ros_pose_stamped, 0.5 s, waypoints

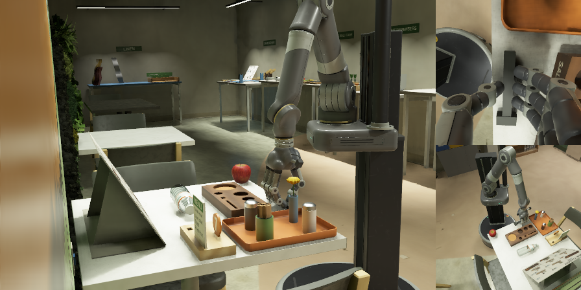R 282 312 757, 1 0 -100, 92 40 0, 13, tips 0 -19 175, 30 17 178, 0 17 177, -30 17 177. Base. Camera 384 1778 1214, 7 -98 -18, -100 -7 -3
pose: {position: {x: 0.2817, y: 0.3118, z: 0.7572}, orientation: {x: 0.549, y: 0.836, z: 0.001, w: 0.003}}
gripper: {position: 0.0133}
thumb: {thumb_x: 0.0000, thumb_y: -0.0192, thumb_z: 0.1748}
index: {index_x: 0.0303, index_y: 0.0171, index_z: 0.1776}
middle: {middle_x: 0.0000, middle_y: 0.0173, middle_z: 0.1774}
ring: {ring_x: -0.0303, ring_y: 0.0175, ring_z: 0.1773}
base: {forward: 0.0000, left: 0.0000, turn_left: 0.000}

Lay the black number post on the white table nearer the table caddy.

pose: {position: {x: 0.2817, y: 0.3120, z: 0.7520}, orientation: {x: 0.549, y: 0.836, z: 0.001, w: 0.001}}
gripper: {position: 0.0000}
thumb: {thumb_x: 0.0000, thumb_y: -0.0178, thumb_z: 0.1743}
index: {index_x: 0.0303, index_y: 0.0166, index_z: 0.1776}
middle: {middle_x: 0.0000, middle_y: 0.0168, middle_z: 0.1775}
ring: {ring_x: -0.0303, ring_y: 0.0169, ring_z: 0.1774}
